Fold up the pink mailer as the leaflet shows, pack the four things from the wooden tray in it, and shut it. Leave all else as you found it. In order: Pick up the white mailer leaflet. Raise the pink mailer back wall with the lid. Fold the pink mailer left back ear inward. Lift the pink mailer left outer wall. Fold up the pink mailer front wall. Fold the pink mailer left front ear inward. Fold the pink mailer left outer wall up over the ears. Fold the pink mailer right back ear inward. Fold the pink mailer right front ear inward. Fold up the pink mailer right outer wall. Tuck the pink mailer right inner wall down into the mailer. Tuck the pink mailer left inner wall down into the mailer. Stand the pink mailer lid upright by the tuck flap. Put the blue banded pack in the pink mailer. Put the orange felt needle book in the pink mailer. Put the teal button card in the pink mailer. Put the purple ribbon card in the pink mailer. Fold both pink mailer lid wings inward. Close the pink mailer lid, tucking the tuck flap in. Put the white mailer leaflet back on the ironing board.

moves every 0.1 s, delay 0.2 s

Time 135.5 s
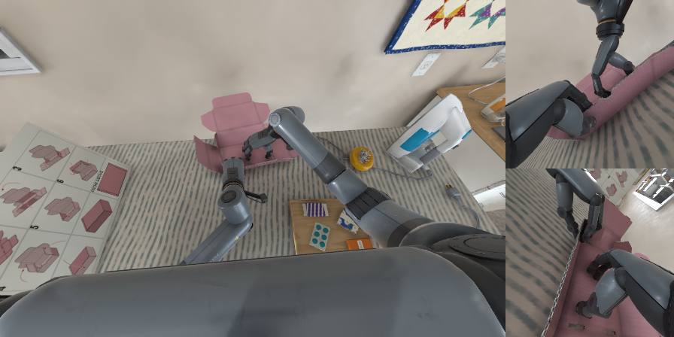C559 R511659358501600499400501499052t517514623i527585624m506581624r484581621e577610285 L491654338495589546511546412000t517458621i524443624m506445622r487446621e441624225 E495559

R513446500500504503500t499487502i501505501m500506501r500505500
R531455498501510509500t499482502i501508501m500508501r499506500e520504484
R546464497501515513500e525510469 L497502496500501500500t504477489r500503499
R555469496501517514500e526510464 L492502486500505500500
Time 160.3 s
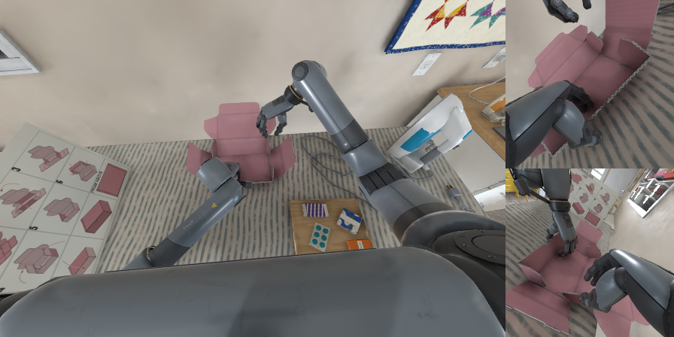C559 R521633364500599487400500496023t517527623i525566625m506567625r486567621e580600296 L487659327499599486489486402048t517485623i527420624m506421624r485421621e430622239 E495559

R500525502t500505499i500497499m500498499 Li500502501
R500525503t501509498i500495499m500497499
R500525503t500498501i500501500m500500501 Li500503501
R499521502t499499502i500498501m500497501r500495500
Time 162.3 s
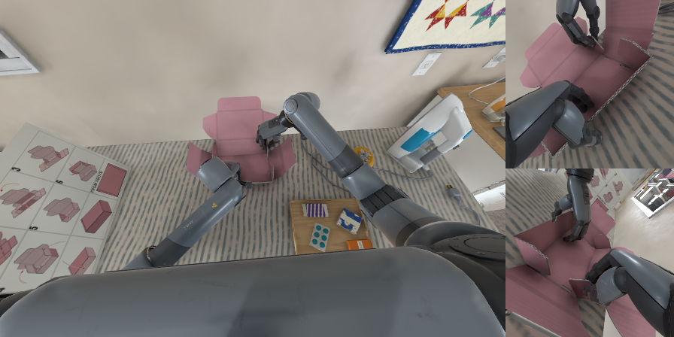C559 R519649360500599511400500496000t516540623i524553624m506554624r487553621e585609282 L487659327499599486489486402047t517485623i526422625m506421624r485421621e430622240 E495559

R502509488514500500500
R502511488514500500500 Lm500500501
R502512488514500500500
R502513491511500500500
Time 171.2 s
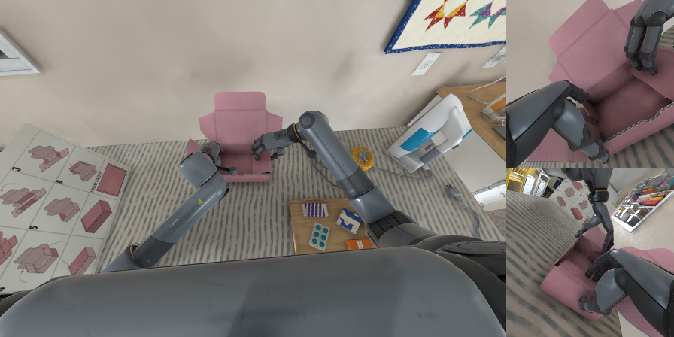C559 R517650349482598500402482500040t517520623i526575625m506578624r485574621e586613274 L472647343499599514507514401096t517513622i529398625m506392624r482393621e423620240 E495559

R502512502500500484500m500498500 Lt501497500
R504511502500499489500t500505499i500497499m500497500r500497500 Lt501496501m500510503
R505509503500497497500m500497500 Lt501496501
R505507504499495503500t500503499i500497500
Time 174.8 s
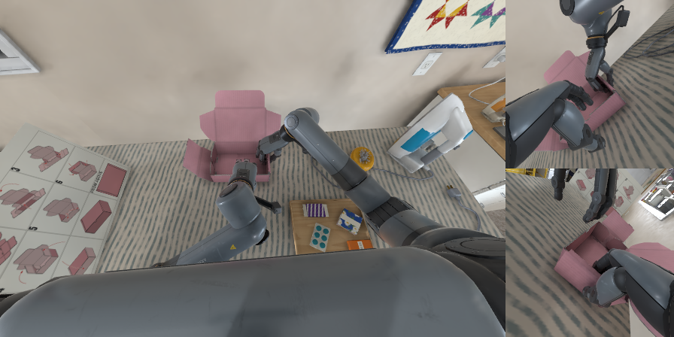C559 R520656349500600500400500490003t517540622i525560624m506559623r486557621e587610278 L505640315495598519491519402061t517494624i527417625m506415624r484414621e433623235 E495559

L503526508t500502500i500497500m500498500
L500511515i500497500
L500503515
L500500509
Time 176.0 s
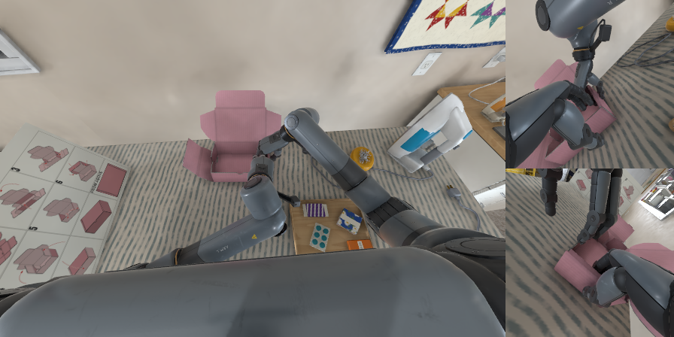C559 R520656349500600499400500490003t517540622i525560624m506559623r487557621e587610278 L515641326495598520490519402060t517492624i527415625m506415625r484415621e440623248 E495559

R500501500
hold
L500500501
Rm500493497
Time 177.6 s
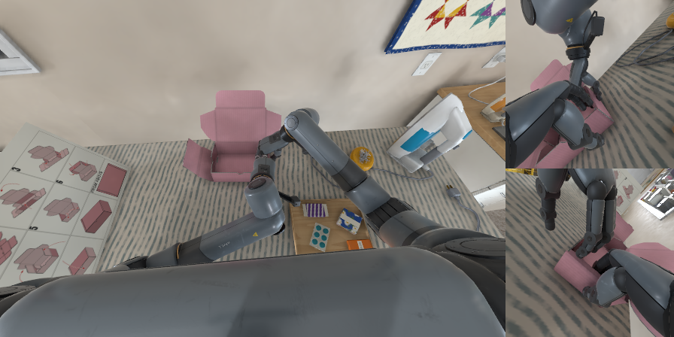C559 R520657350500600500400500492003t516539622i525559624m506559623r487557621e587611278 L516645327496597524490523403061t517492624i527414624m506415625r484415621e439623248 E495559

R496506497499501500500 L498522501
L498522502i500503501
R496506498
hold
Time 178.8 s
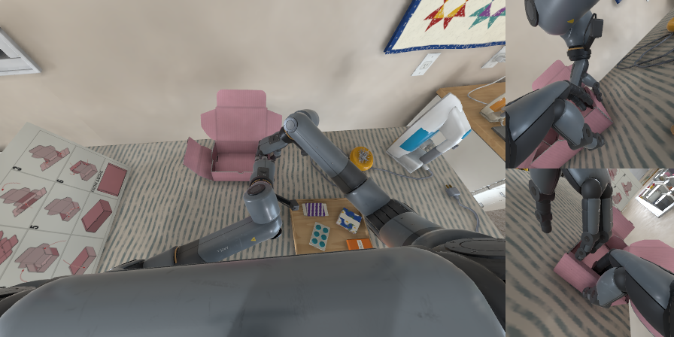C559 R520657350501600501400501495004t516538622i525558624m506558623r487557621e587611278 L516646328498596528490528404061t517492624i527413625m506415625r484415621e437623248 E495559

Rt505517494i500492497m500497499
Rr500498499 Li499508500
Rt505517494i500493497m500498499
hold
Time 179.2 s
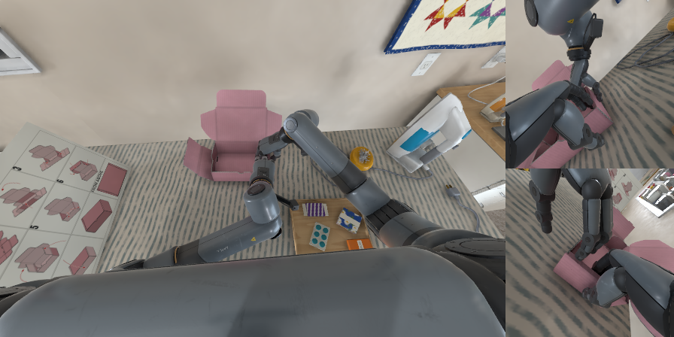C559 R520657350501600501400501494004t516537623i524558624m506558623r487557621e587611278 L516646328498596528490528404061t517492624i527414624m506415625r484415621e437623248 E495559

Rt505515495i500494498
Rt505513495i500495498m500499499r500499500 Li499508501
Rt505512496i500496499
Rt504511497i500497499 Li499509501
R497505499499500501500t504511497
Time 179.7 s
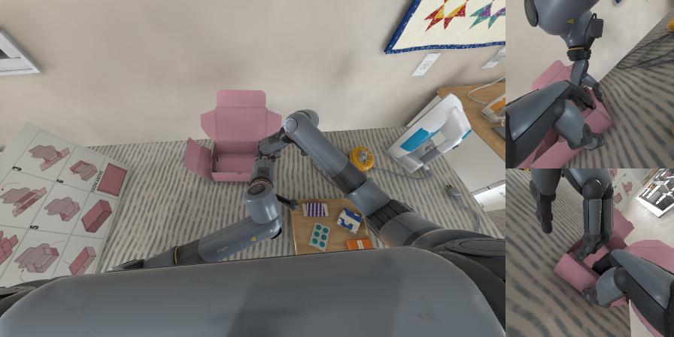C559 R520657350501600501400501494005t516536623i524558624m506558623r487557621e587611278 L516646328498596528490528404061t517492624i527414625m506415625r484415621e437623248 E495559

Rt504510497i500498499
Rm500500501
hold
Rt504511497 Li499510500
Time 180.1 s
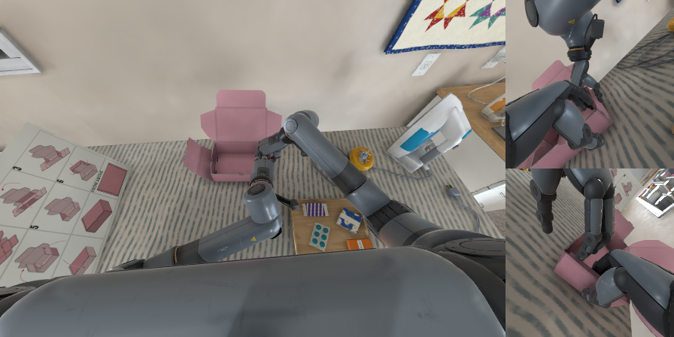C559 R520657350500600501400500495006t517536623i524558624m506558622r487557621e587611278 L516646328497596528490528404061t517492624i527414625m506415625r484415621e437623248 E495559

hold
Rt503511497
hold
Lt500499500m500501500r500501500
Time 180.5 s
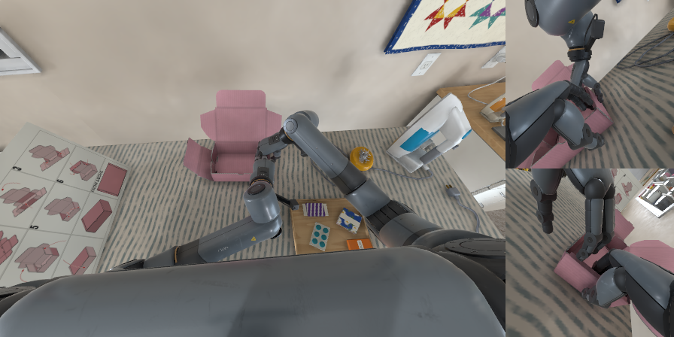C559 R520657349500600501400500495006t517536623i524558624m506558623r487557621e587611278 L516646328497596528490528404061t517492624i527414624m506415625r484415621e438623248 E495559

Rt504519493i500495499m500498499 L497510500t500494500m500507500r501507500
Rt505522491i500493498m500497499r500498499 L495496498t500488500i499513500m500512500r501512500
R498504500t505522491i500492497 L495482497t500489500i499512500e503499505
R498506499m500496499 L495471495t500497500i499510500e503499506
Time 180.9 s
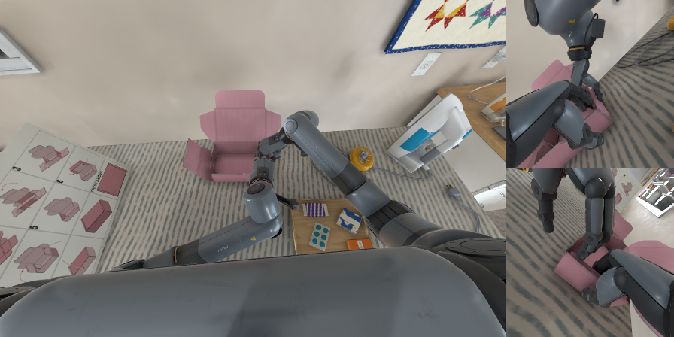C559 R519657349500600500400500494004t518537623i525558624m506558623r487557621e586611277 L515645326496597525490524404050t517486624i527418625m506421625r485422621e437623247 E495559

L484470501499509499500t500498500m500502500
R497506499t503520492 L469476511500521497500i500502500m500502500
Rt504520492m500496498 L461480518501528496500t500501500m500501500
L459480519503530495500t500498500
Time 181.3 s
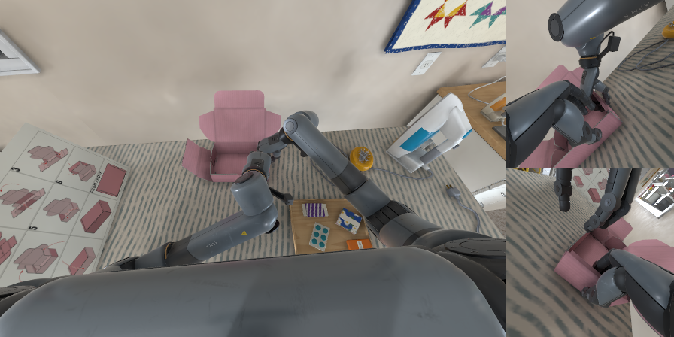C559 R519657349500600501400500494004t517538622i525558624m506558623r487557621e586611277 L507634327501597523475522406037t517481624i526427625m506427625r485427621e428621248 E495559

L459481518503530495500
L460483517503530495500e432443509
L460488516502526495500
R499506499 L462494515501519496500
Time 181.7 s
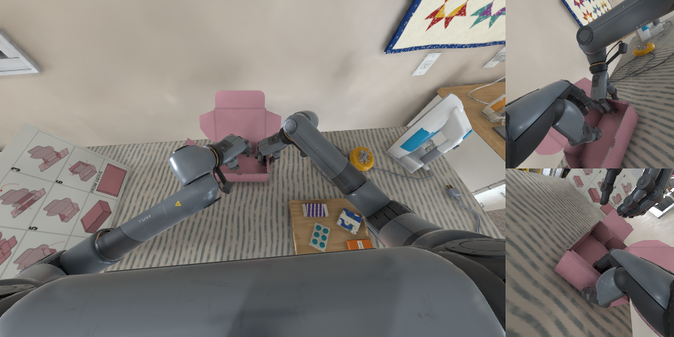C559 R519658349500600501400500494004t518538622i525558624m506558623r487557621e587612277 L492625334518596523437529428035t517479624i526428625m506428625r485427621e399602251 E495559

L464499513501516496500e465436509
L464501512501514497500
L464502513500512498500e484451508
L467503513500511498500e494478503
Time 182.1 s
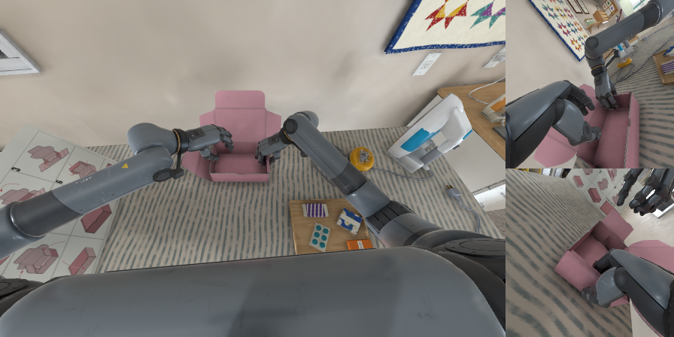C559 R519658349500600501400500494004t518538622i525558624m506558623r487557621e587612277 L476623339528594519422534447035t517479624i526428625m506428625r485427621e383575254 E495559

L470503511500511498500e500502498
L467503511500513498500e505520497
L454504514500518497500e510528503
L443505518501523496500e514524516
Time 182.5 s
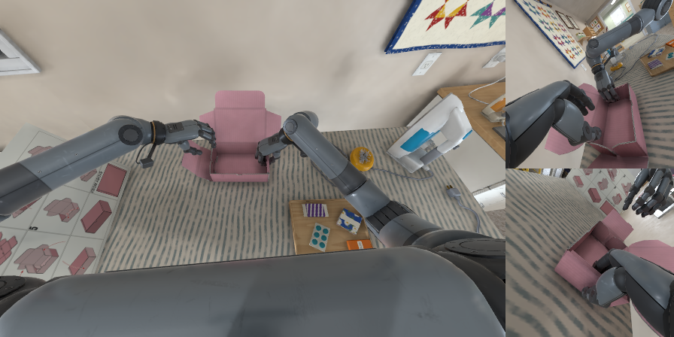C559 R519658349500600501400500494004t518538622i525558624m506558623r487557621e586612277 L462624344534593514415536463035t517479624i526428625m506428625r485427621e382573254 E495559

L439506519501525496500e517515531
L447505517501522497500
Rt503520492i500492498 L471503509500513498500
hold
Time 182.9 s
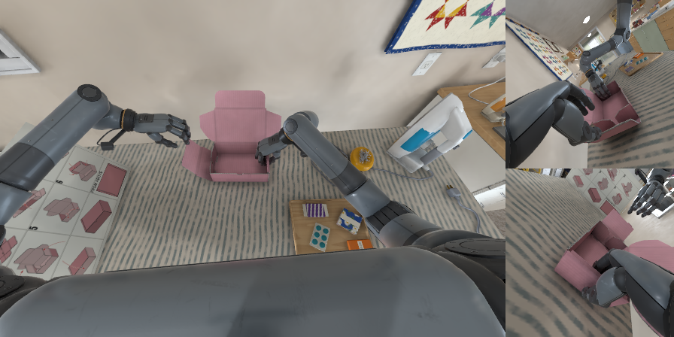C559 R519658349500600501400500494004t518538622i525558624m506558623r487557621e587611277 L439625350543590504410543494035t517479624i526428625m506428625r485427621e389581264 E495559

hold
hold
hold
hold
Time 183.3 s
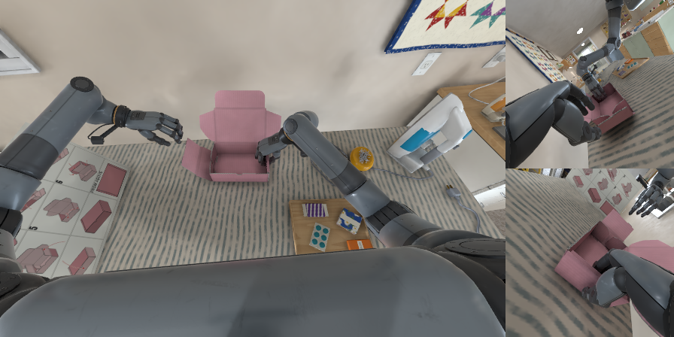C559 R519657349500600501400500494004t517538622i525558624m506558623r487557621e587612277 L436625351543590502410543497035t517479624i526428625m506428625r485427621e390581267 E495559

L499502501
L498503501
L499502501
hold
hold
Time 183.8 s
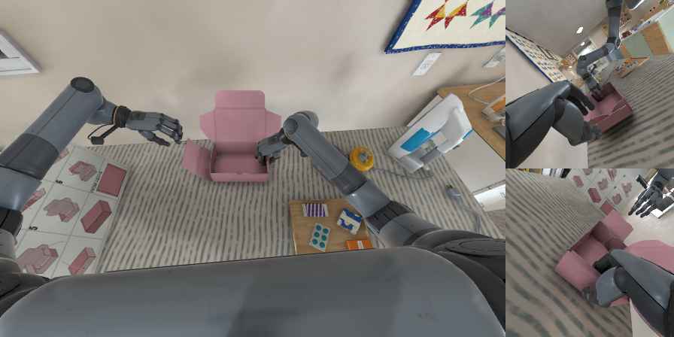C559 R519657349500600501400500494004t517538622i525558624m506558623r487557621e587612277 L436626351543590502410543497035t517479624i526428625m506428625r485427621e390581267 E495559

L487522503
L476542504500501499500
L487546503
L504536502t500502500i500498500m500498500r500499500
L517518500500500500500
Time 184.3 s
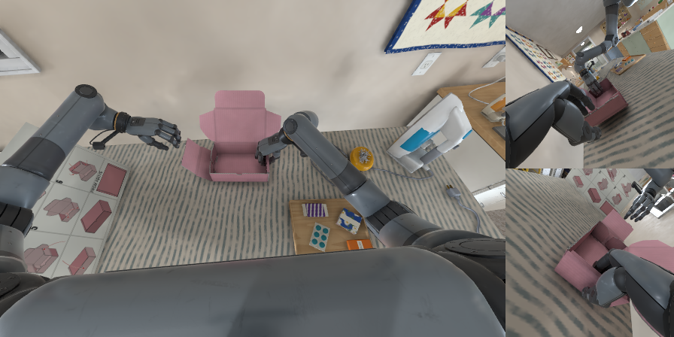C559 R519657349500600501400500494004t517538622i525558624m506558623r487557621e587611277 L430637351544590501410544498035t517479624i526428625m506428625r485427621e395586270 E495559

L525501500500500499500t500501500e500502498
L526491500500500497500
L524488501500500494500t500501500i500499500m500499500r500499500
Rt502521492r500499500 L524489501500500493500
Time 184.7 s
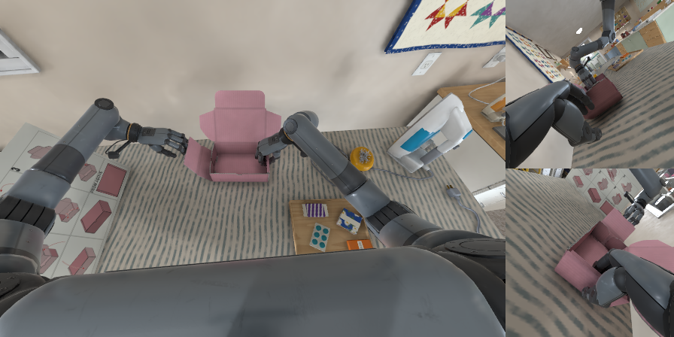C559 R519657349500600501400500494004t517538622i525558624m506558623r487557621e586612277 L439643351545589501411545498038t517480624i526426625m506426625r485426621e396588270 E495559

L526491500500500494500t500502500i500498500m500498500r500498500
L527493500500500494500t500503500i500497500m500496500r500497500
L527496501500500494500t500502500i500499500m500497500r500498500
L527500501500500495500t500502500i500498500m500496500r500498500
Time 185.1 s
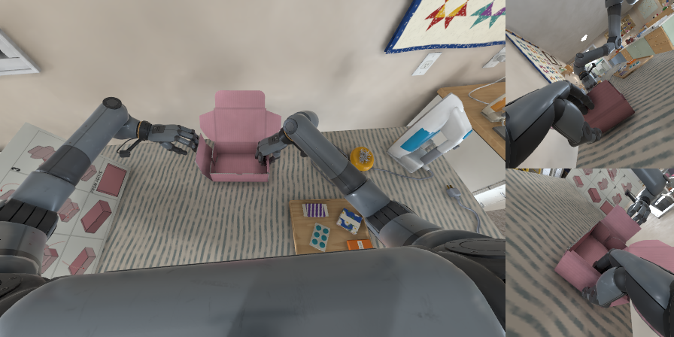C559 R519657349500600501400500494004t517538623i525558624m506558623r487557621e587612277 L450638351553585501415553498041t517482624i526424625m506425625r485424621e398591269 E495559

Rt503520492i500492497r500497499 L527503500500500497500t500502500m500497500r500498500e506505502
L525509500t500503500i500497500m500495500r500497500e506505503
L524513501500500501500i500497500m500498500e507506503
L519518501500500507500i500496500
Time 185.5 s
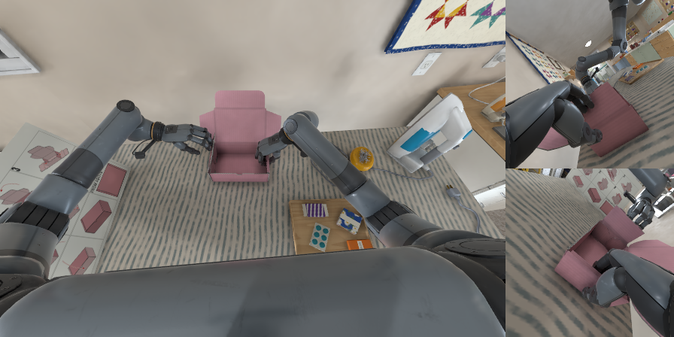C559 R519658349500600501400500494004t517538623i525558624m506558623r487557621e587612277 L462638351558581501419558498046t517484624i526423625m506421625r485422621e401594270 E495559

L514520500500500512500t500498500i500501500m500503500r500503500
L508516496500500512500t500496500m500501500
L504511493500500510500t501488498i499507499m500503499r500505500
L502509494500500512500t501480496i499511498m500505499r500504500
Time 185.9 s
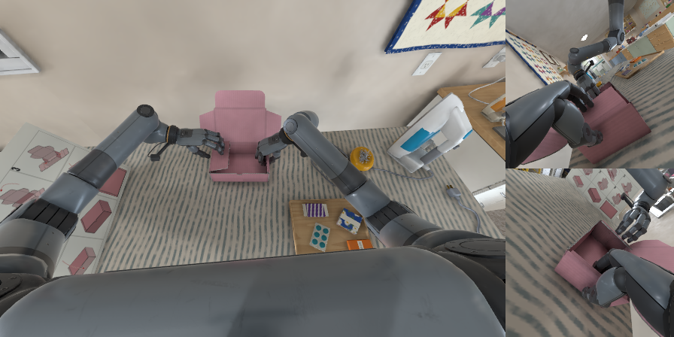C559 R519657349500600501400500494004t517538623i525558624m506558623r487557621e587612277 L469646351548588501412548498048t517485624i526421625m506420625r485422621e402594271 E495559

L502508496499500515500t502488498i499507499m500503499
L504507498499500517500t503496500i500504500m500501500r500503500
L505508499499500518500t504499501
L503509499499500519500i500501500
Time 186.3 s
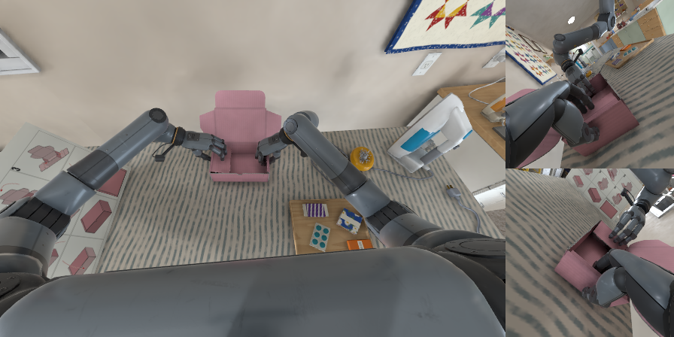C559 R520657349500600501400500494004t517538623i525558624m506558623r487557621e587611277 L470649349530596501405530498035t515477622i526427624m506424624r485426621e400590273 E495559

L500510500500500518500t501495499i500501500m500502500r500502500
L497511501500500516500r500503500e503491512
L496511502500501513500i500502500
L495509502500503506500t499498500r500501500
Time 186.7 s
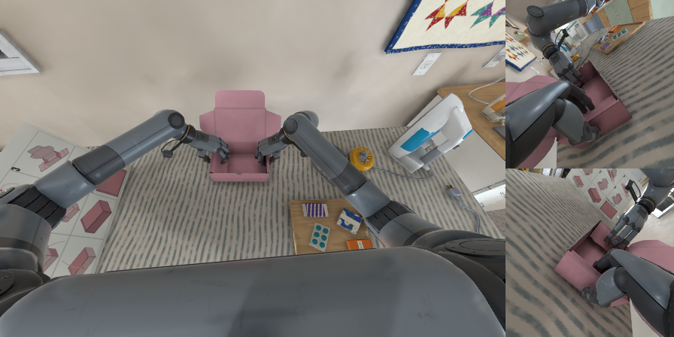C559 R519657349500600501400500494004t517538623i525558624m506558623r487557621e586611277 L469653348503600500400503498033t518476623i526428624m506424624r485429621e400586277 E495559

L494507502499504499500t500498500m500501500
L494505502499505496500i500502500r500501500
L495505502500505496500t500498500m500502500
Lt500498500i500503500
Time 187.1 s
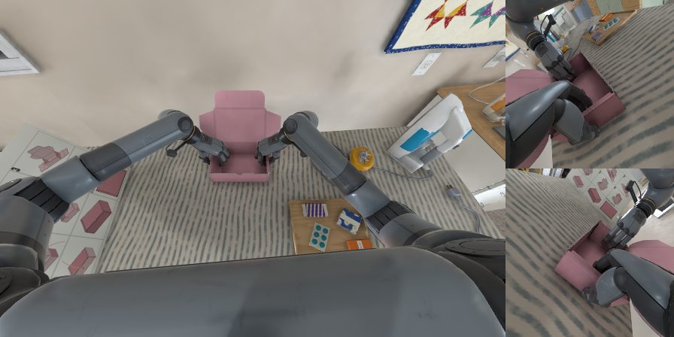C559 R519658349500600501400500494004t517538623i525559624m506558623r487557621e586612277 L467656349497600500400497502029t517473622i526429624m506426624r485430621e401586279 E495559

L498503501500501500500t500497500i500504500r500501500
Lt500496499i500506499m500502500
R499501501500500500500 L499501501500500500500t500496499i499506499m500502500r500501500
Lt500495499i499507499m500503500r500501500
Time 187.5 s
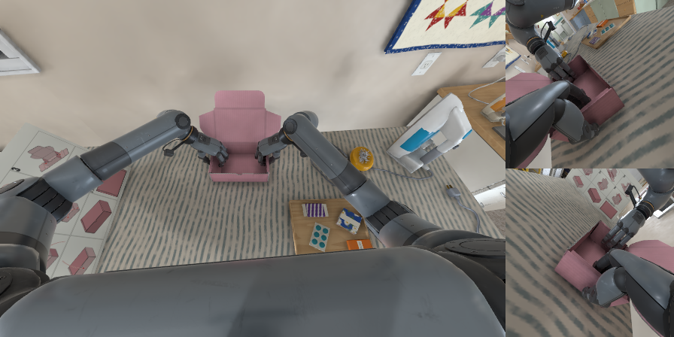C559 R519658349499600501400500494004t517538623i525559624m506558623r487557621e586612277 L467656349500600500400500506026t517470622i526429624m506427624r485431621e402586279 E495559

Lt500495499i499507499r500501500
Lt501494499i499508499m500502500r500501500
Lt501492499i499509499m500503500r500502500
Rt502521491i500491497m500495498r500497499 Lt501491498
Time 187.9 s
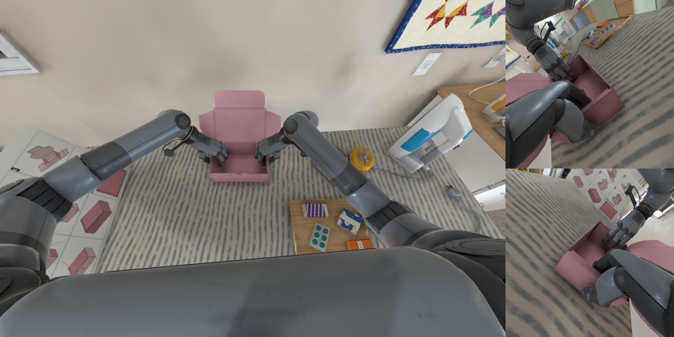C559 R519657349499600501400499494004t517538622i525559624m506558623r487557621e587612277 L467656349500600500400500506021t517468622i526431625m506431624r486433621e402586279 E495559

R500503501t503528486i499487495m500493497r500496498 Lt501489497i499511498m500504499
R500504501499500499500t504529486i499486495 L497502501t501487496i499512497m500505499r500502499
R500505501m500492497 Lt501486496i499513497
Ri499485495 Lt502486495i499513497r500502500
Lt502485495m500505499
